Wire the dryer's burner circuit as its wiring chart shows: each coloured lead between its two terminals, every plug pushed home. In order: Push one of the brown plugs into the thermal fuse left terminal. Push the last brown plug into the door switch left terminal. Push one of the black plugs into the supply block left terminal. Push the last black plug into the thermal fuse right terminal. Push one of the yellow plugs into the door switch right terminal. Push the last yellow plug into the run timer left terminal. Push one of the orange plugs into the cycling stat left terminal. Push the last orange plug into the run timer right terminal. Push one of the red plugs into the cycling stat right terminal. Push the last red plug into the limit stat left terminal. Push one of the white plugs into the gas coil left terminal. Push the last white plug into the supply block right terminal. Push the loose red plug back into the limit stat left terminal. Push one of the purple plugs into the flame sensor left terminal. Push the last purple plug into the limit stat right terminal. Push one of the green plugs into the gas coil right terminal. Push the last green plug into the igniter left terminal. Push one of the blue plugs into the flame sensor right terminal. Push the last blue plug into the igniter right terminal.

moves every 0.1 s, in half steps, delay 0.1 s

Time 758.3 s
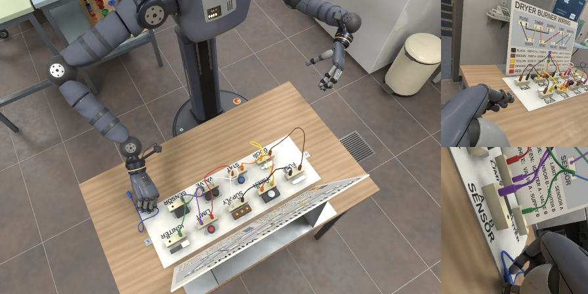C563 R422779334473583451570483431005t515533625i515561626m507544571r490541563l479539557e368697417 L576749450424559473473509596096t515512623i521394624m504394625r487393622l472396602e568746551

R500500500496518506500
R502502499496522506500e513522494
R502502499495520507500
R502504499495520507500
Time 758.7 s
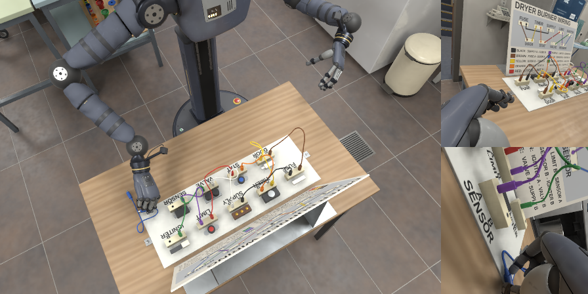C563 R422780334462580453560483422005t515533625i515562626m507544571r490541563l479539557e371702417 L576749450424559473473509596096t515512623i521394624m504394625r487393622l472396602e567746551

R502506499495522507500
R501504497494522505500
R503502496494520505500
R502504495495520507500
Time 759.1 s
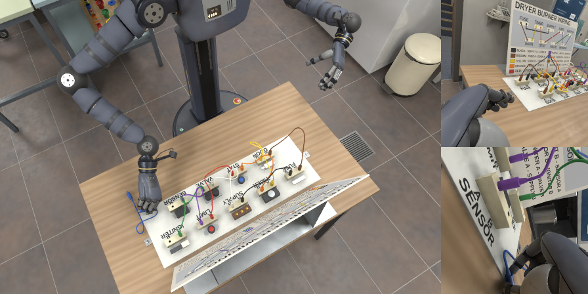C563 R422780333453577457549482415005t514533625i515562626m507544571r490541563l479539557e374709416 L576749450424559473473509596096t515512623i521394624m504394625r487393622l472396602e567746551

R503504496496520506500
R501504497496522506500t502500499
R501504497496520506500
R502504499497512504500
